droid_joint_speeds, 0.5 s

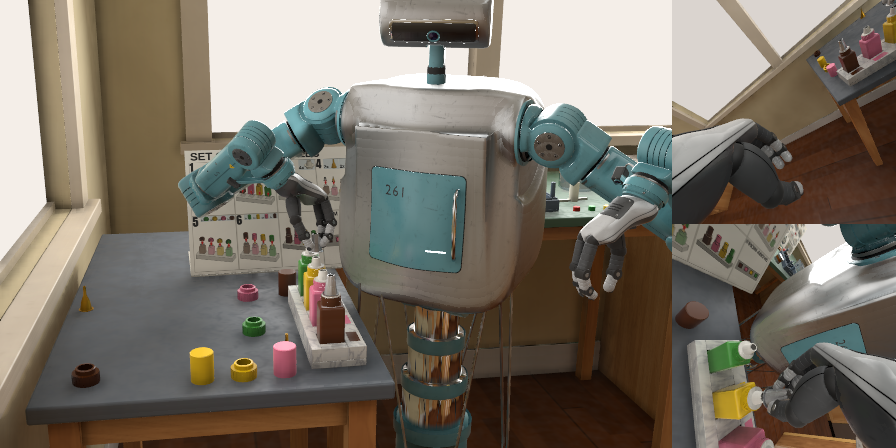R joints 48 45 -38 131 112 -100 -86, 269 -140 167, 11 33 -94, -94 34 1, 10, tips 14 31 124, 21 59 126, 4 54 125. L joints -10 55 46 133 84 -94 -8, 329 390 198, 0 0 -100, -87 50 0, 31, tips 15 -24 124, 21 -70 125, 4 -70 125. Torso joints 335. Base. Camera 1464 605 588, -83 -49 -26, -51 86 1

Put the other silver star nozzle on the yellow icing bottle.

[-0.01, 0.00, -0.01, 0.00, -0.02, 0.00, -0.01, 1.00, 0.002, 0.002, -0.001, 0.000, 0.000, 0.000, 0.000, 0.002, 0.000, 0.00, 0.00, 0.00, 0.00, 0.00, 0.00, 0.00, 0.68, 0.000, 0.000, 0.000, 0.000, 0.000, 0.000, 0.000, 0.000, 0.000, 0.000, 0.000, 0.000, 0.000]
